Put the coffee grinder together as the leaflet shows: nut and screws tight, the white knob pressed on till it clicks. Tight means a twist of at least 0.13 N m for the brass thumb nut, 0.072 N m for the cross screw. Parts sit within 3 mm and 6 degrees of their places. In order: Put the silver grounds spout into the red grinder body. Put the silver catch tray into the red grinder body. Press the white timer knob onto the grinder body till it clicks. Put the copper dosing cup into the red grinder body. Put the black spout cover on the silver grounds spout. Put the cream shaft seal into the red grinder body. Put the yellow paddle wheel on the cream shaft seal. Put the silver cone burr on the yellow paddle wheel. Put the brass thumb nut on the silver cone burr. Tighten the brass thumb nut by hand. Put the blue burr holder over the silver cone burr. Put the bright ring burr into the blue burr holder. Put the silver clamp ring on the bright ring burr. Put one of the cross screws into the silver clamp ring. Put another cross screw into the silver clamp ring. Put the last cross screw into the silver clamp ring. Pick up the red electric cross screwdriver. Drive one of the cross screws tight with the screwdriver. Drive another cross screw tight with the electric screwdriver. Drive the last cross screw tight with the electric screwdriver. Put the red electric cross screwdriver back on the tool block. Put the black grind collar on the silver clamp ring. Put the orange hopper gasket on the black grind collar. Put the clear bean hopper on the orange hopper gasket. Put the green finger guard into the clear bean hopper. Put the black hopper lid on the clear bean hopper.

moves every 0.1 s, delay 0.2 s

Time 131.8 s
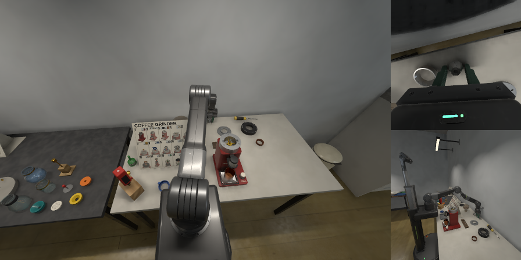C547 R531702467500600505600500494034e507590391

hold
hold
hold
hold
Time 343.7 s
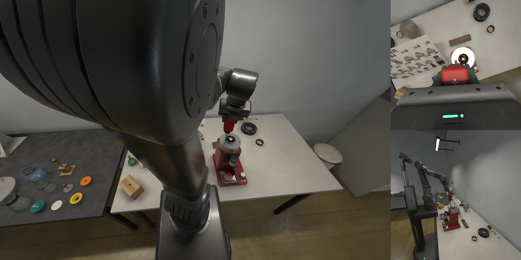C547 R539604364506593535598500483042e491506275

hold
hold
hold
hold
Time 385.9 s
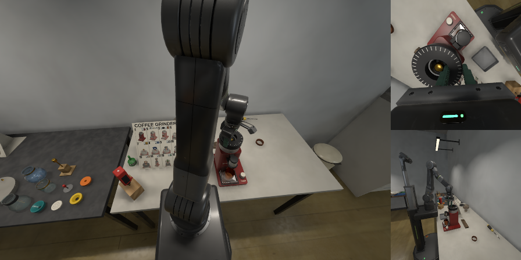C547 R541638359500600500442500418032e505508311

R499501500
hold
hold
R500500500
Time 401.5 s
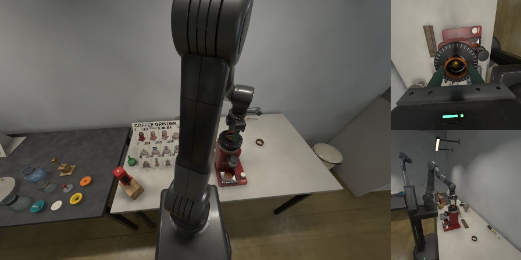C547 R548634368500600500508500400057e508510315

hold
R499500500
hold
hold
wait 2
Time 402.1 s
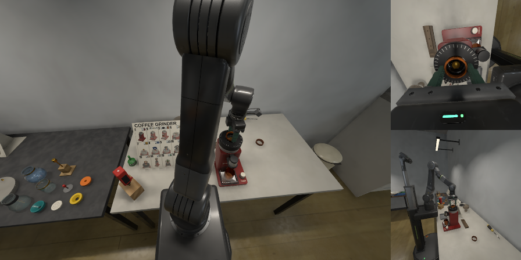C547 R548634368500600500508500400057e508510316

hold
R498500499
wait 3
R499501500
R499502499
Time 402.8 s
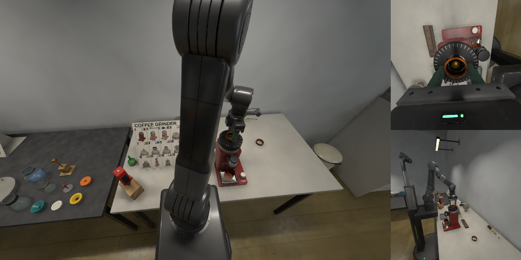C547 R548634368500600500508500400057e508510316

R499503499
R499503499
R499503499
R499502499
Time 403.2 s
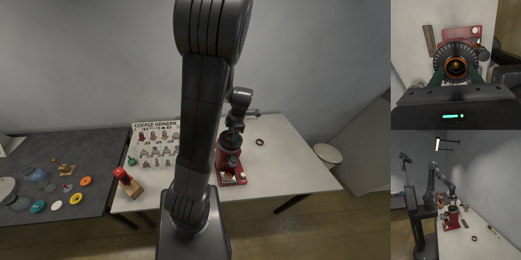C547 R548635367500600500508500400057e508510316

R499501500
hold
hold
hold
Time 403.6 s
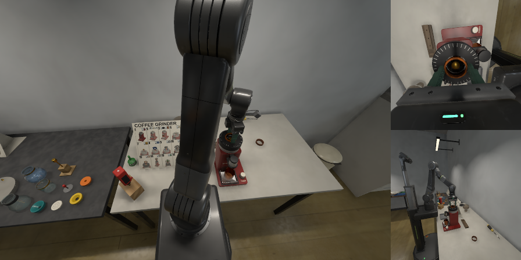C547 R547636368500600500508500400057e508510317

hold
R500500499
R501500499
hold
R500501499
R499502499
hold
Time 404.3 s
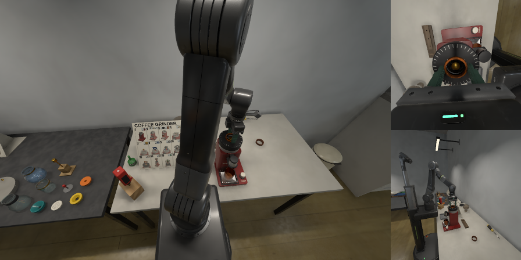C547 R548636367500600500508500400057e509510317

R499501500
R499501500
hold
hold
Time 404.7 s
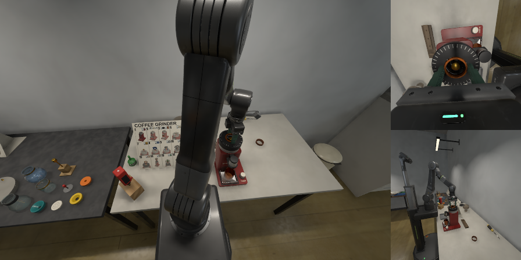C547 R548637368500600500508500400057e509511318

hold
hold
hold
R499500499500500500514
R499500499500500500507
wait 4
R500499500
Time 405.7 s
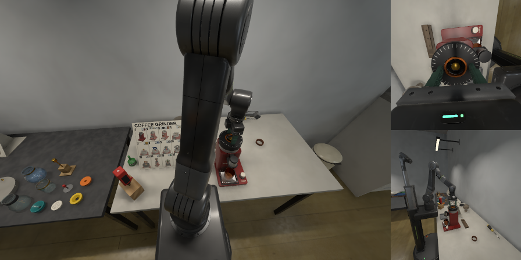C547 R548637367500600500508500400064e509511318

R500498500
hold
R500498499
hold
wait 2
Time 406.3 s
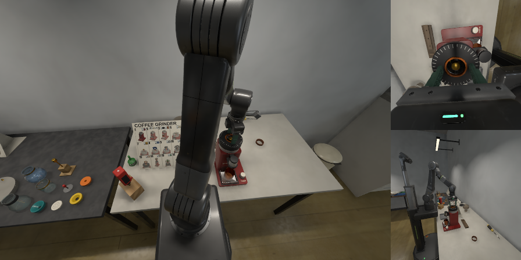C547 R548637367500600500508500400064e509511317

R498487500
R496475503500500500464
R488472515
R481475528
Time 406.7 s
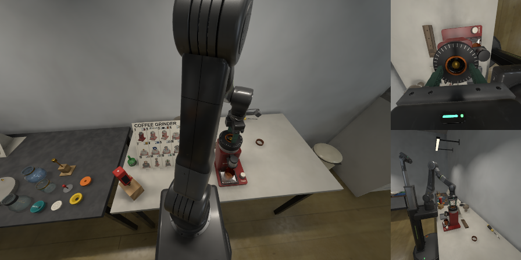C547 R547631368500600500508500400064e507509314

R475481537
R472488539
R470494539
R469497538
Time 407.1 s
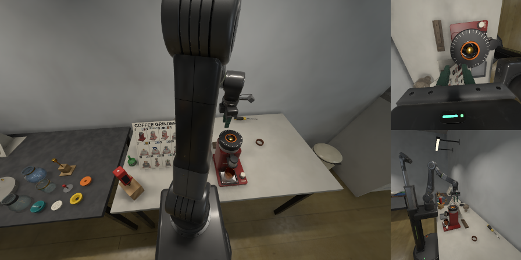C547 R539623381500600500508500400028e504509315

R467500538
R467502537
R466502536
R466502536
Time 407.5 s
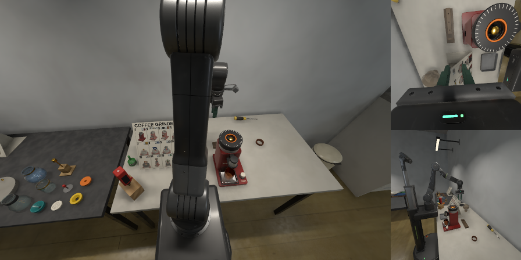C547 R523623400501600500508500400028e500513327

R465501535
R465500535
R466500535
R468502535
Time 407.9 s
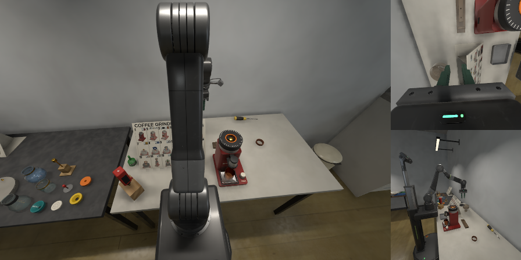C547 R510623414500600500508500400028e496517335

R469510533
R470518532
R472526529
R474531527
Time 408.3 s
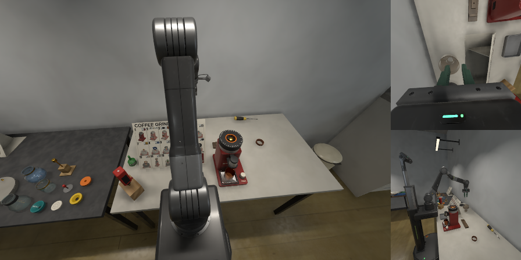C547 R496627430500600500508500400028e490524347

R474533525
R475533525
R476535524
R478537523
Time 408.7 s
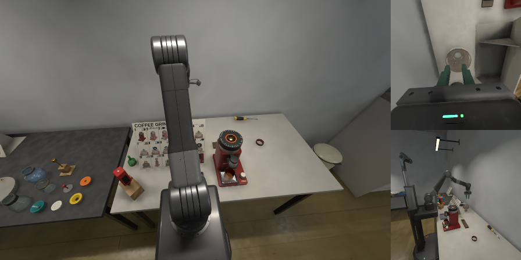C547 R484641442500600500508500400028e483535360

R482542517
R488545510
R495542504
R500537500
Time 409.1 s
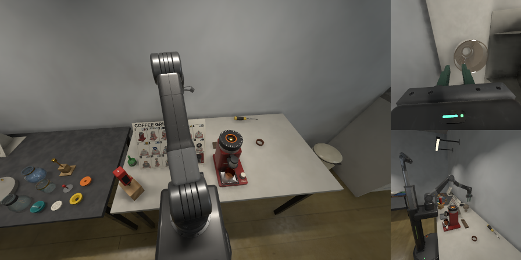C547 R475659451500600500508500400028e477549371

R501531498
R501525498
R501519499
R501512500
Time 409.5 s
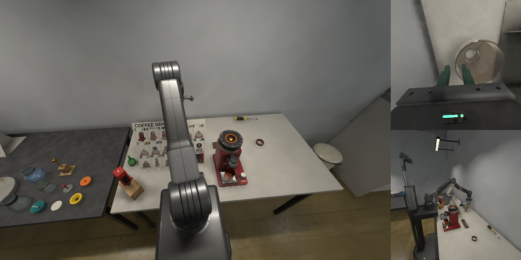C547 R474676452500600500508500400028e475561378

R501506500
hold
R500499499
hold
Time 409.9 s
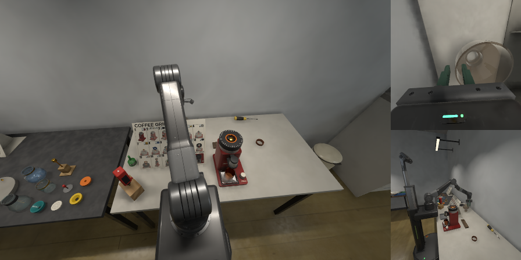C547 R475679452500600500508500400028e475563380

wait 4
R501499499
hold
R501499499
hold
hold
R500499499500500500481
hold
hold
R501499498
hold
hold
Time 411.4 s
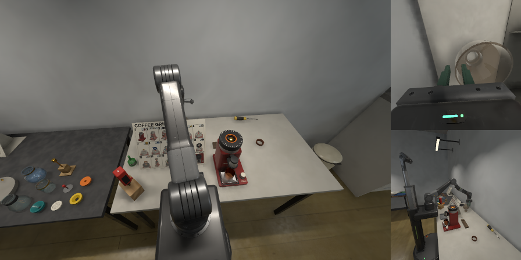C547 R475679452500600500508500400008e475563379

R500499500500500500492
hold
hold
hold
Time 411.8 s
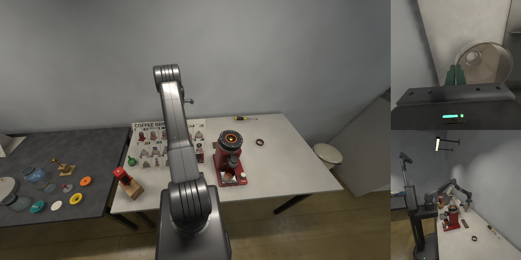C547 R475679452500600500508500400003e475563379

hold
hold
R500495499
R500490499
R500486499
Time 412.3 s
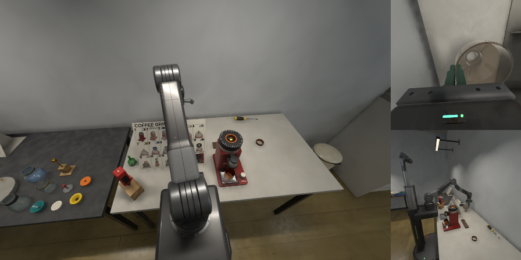C547 R475679452500600500508500400003e475562379

R500481499
R501471498
R501461498
R501457498
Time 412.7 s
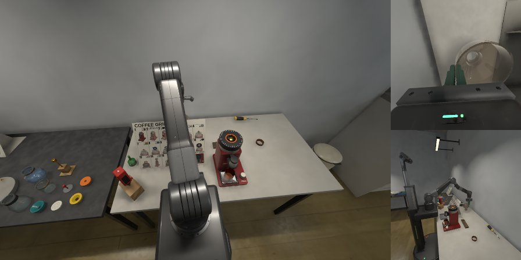C547 R475670452500600500508500400003e475557376

R501456498
R502456498
R503456498
R508457497
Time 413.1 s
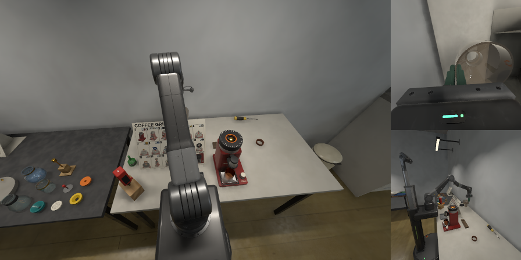C547 R475651452500600500508500400003e477548370

R514458495
R519459492
R522461490
R523462489
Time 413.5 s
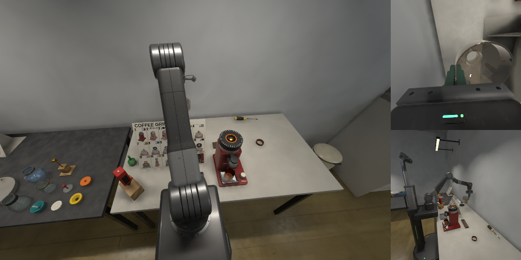C547 R481633450500600500508500400003e481539363

R523462490
R522462490
R523464489
R524467485
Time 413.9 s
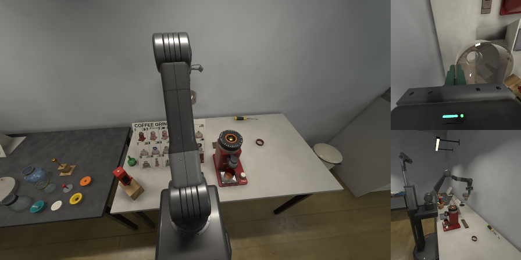C547 R489618446500600500508500400004e485533358

R525471481
R527480475
R528489470
R529494468
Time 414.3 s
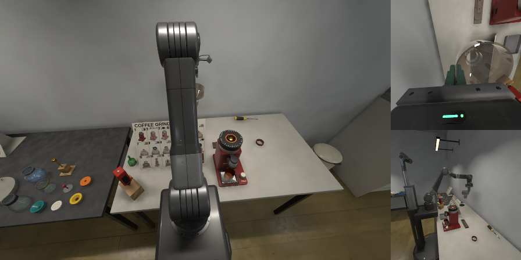C547 R502604438500600500508500400003e492524348

R529496467
R529497467
R529497468
R529497468
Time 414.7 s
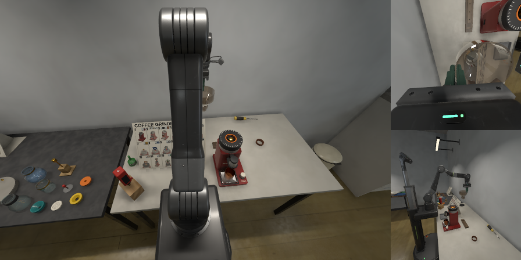C547 R513603425500600501508501400003e496519339

R529497466
R529497466
R528497467
R529497468
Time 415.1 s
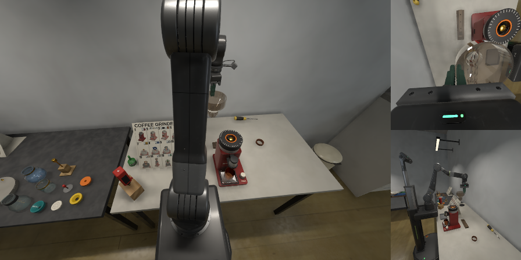C547 R527602409500600501508501400004e501513326

R529497467
R527500465
R524503464
R519508467
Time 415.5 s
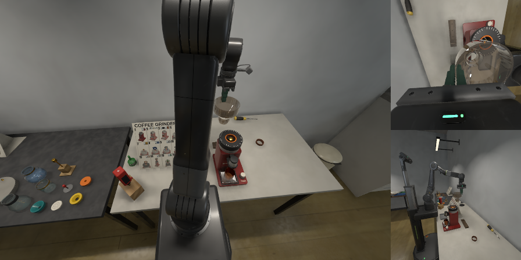C547 R540602395500600501508501400004e503510316

R513512472
R508515480
R504516487
R501514494
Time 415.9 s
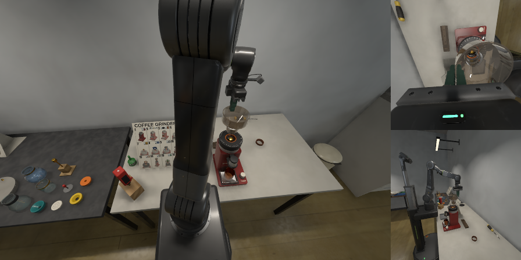C547 R546606384500600501508501400004e504508311

R500511498
R500506499
hold
hold
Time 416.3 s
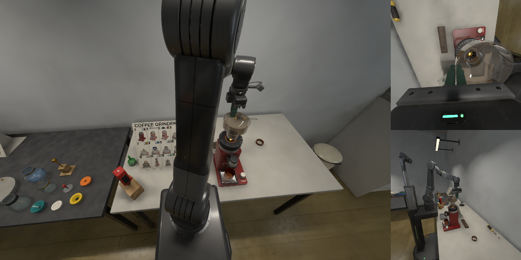C547 R547612382500600500508500400004e505509312

hold
R499499499
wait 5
R498500499
hold
hold
hold
